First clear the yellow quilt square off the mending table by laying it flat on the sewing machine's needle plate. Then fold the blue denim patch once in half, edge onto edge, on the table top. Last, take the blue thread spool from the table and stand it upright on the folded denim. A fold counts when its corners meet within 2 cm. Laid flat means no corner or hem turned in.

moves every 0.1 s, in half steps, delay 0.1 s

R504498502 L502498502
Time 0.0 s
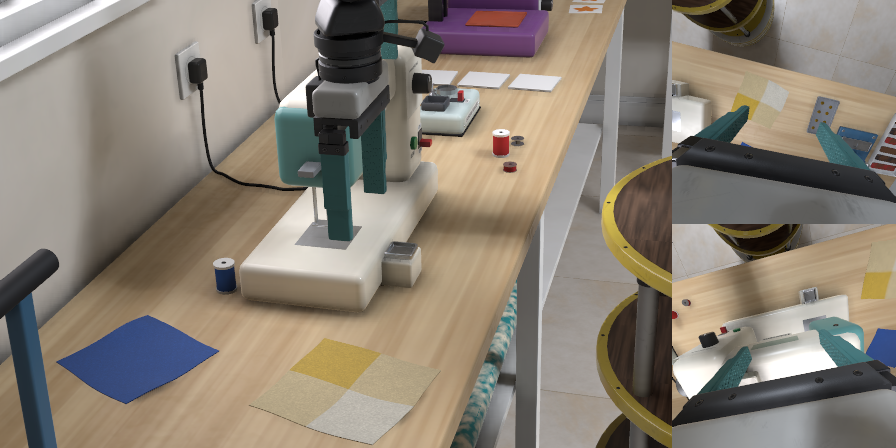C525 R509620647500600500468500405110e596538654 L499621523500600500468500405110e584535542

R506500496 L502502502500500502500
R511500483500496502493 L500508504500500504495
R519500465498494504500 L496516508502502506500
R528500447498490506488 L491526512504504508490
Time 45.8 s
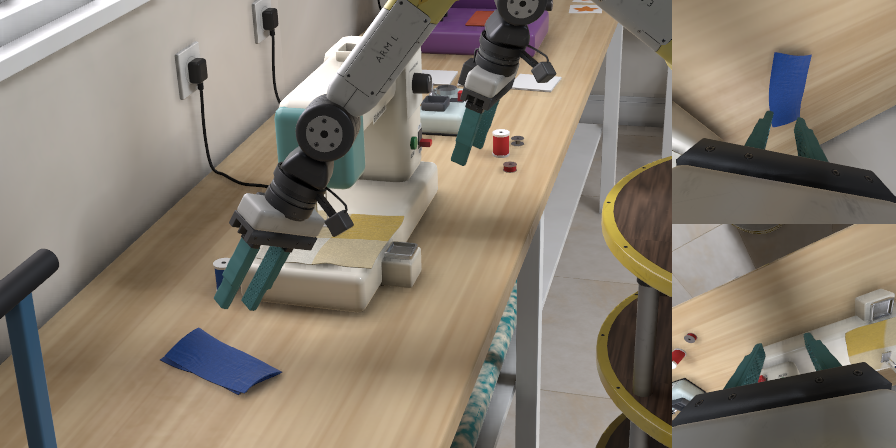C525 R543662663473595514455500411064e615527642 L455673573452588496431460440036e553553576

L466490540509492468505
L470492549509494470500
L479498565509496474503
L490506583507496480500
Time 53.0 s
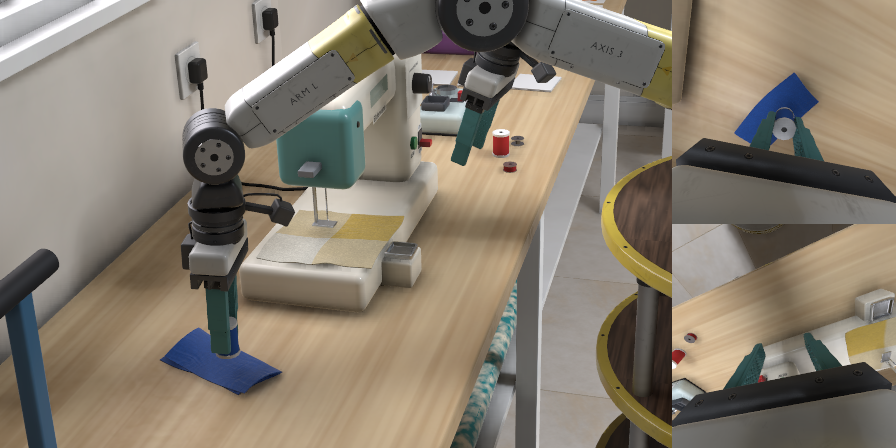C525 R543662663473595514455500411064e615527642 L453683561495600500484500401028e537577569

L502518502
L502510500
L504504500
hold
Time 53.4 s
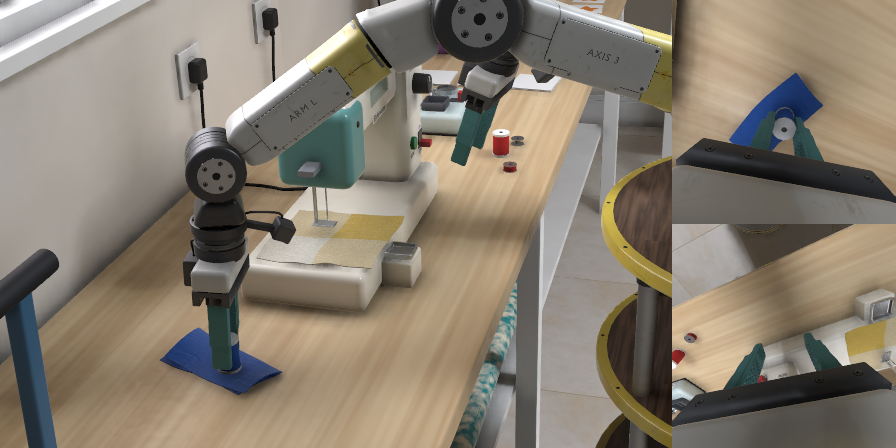C525 R543662663473595514455500411064e615527642 L453688561495600500484500401028e536580569

L502498502
hold
L502498502500498500527
hold
hold
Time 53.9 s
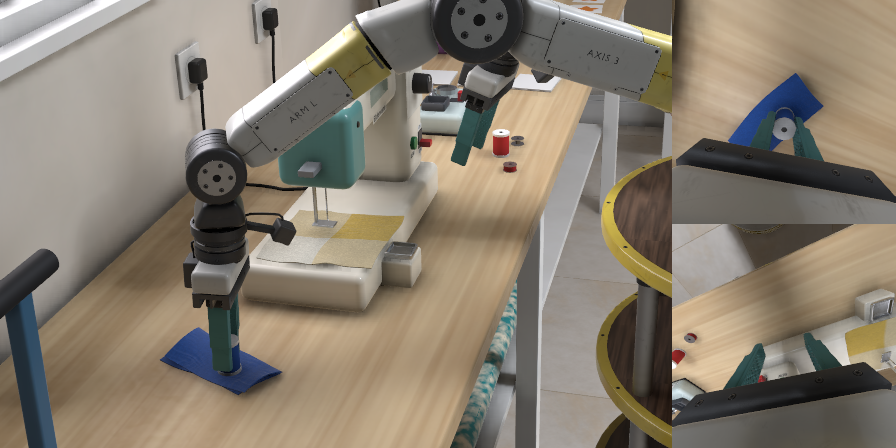C525 R543662663473595514455500411064e615527642 L453688561495600500485500401028e536580569

hold
hold
hold
L502494500
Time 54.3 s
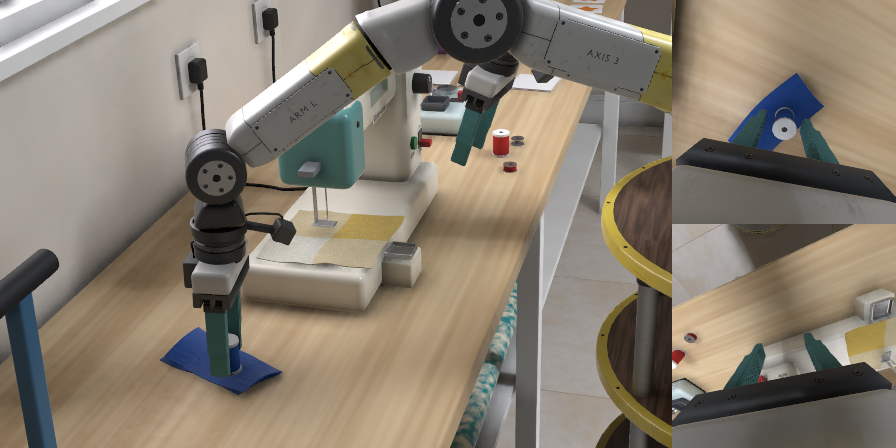C525 R543662663473595514455500411064e615527642 L453688561495600500485500401055e536580569

L502486502
L504474502
L504460502
L504446500
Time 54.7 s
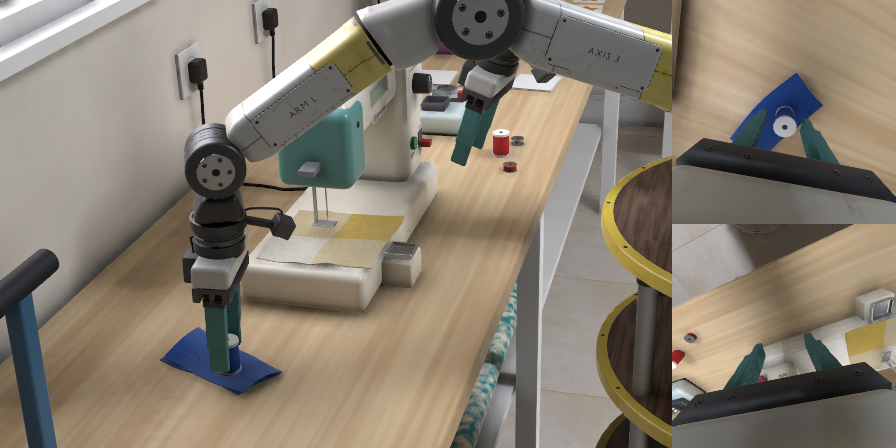C525 R542662663473595514455500411064e615527642 L454685561495600501485500401055e536578569

L512440501
L524436503
L542430504
L554428504502500500500
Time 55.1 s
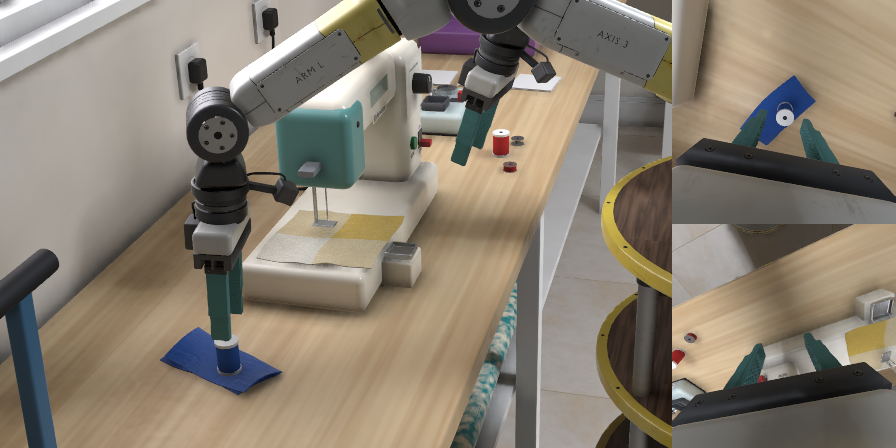C525 R543662663473595514455500411064e615527642 L456673561495600500485500401055e541570569

L548442504
L534462503
L518480503
hold
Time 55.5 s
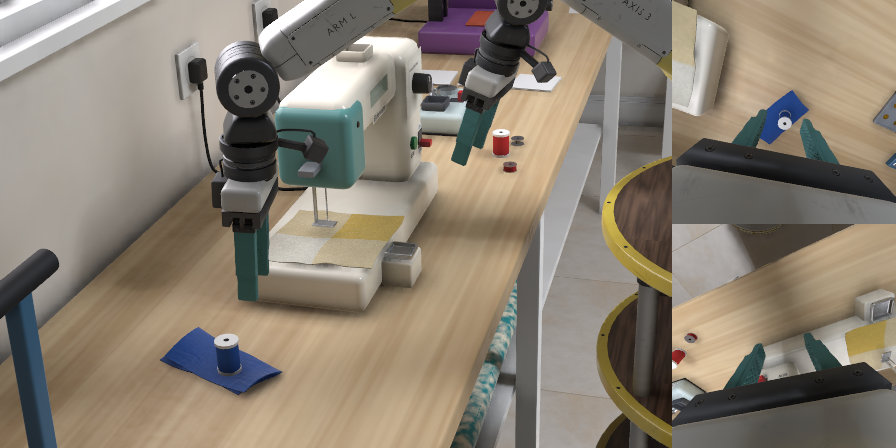C525 R543662663473595514455500411064e615527642 L465661562494600501485501401055e550557569

hold
hold
hold
hold
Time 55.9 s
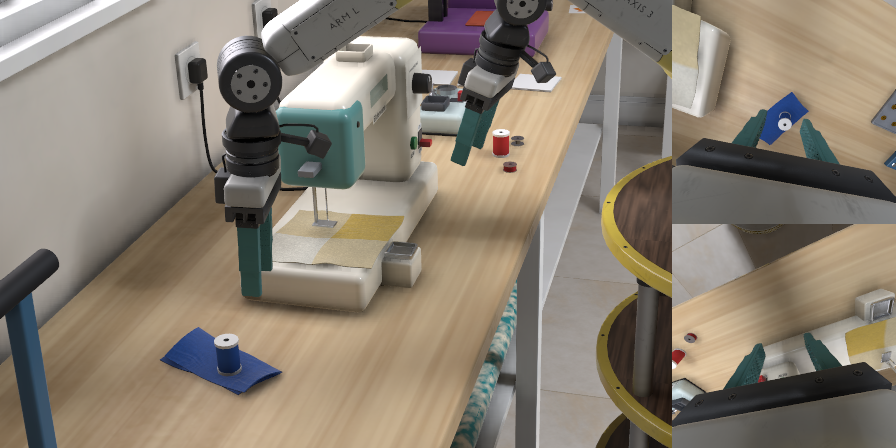C525 R542662663473595514455500411064e615527642 L466660562495600501485501401055e550556569

hold
hold
hold
hold
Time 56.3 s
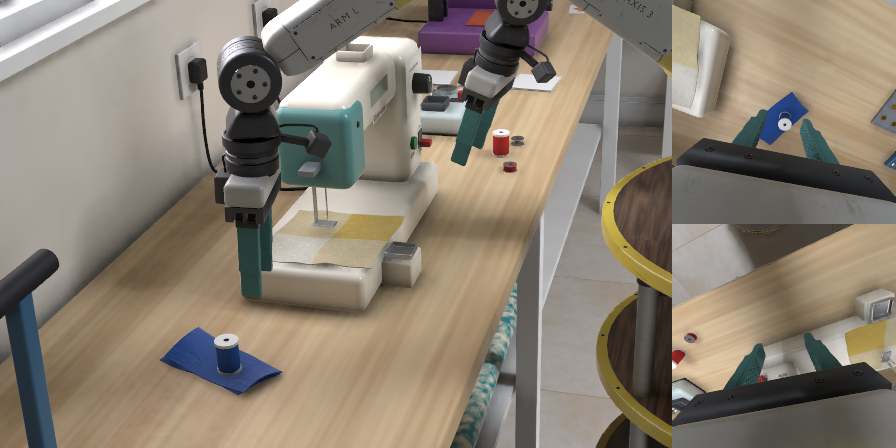C525 R543662663473595514455500411064e615527642 L466660562495600501485501401055e550556569

hold
hold
hold
hold
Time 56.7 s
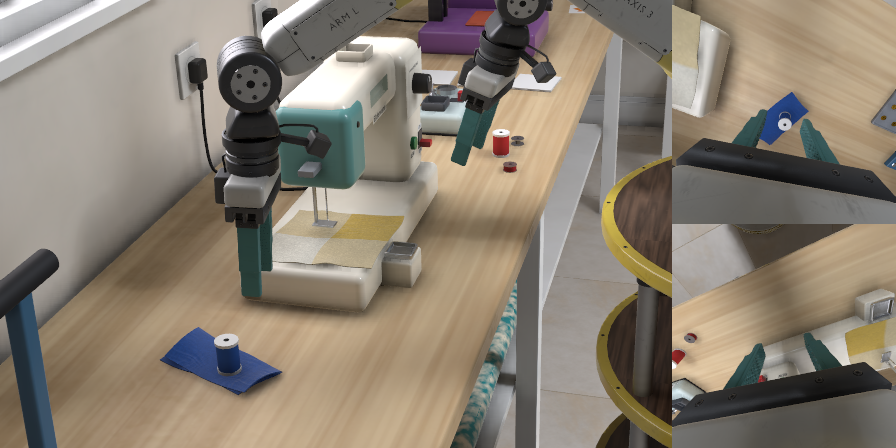C525 R543662663473595514455500411064e615527642 L466660562495600501485501401055e550556569

done
